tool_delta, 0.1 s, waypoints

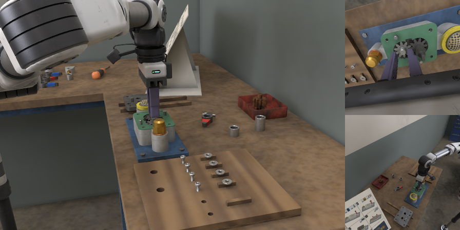R -55 300 818, 0 100 0, -23 0 97, 21. Base. Camera 383, -1 36 93, 100 3 0

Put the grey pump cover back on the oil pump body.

R500500487500499500500 B500500500
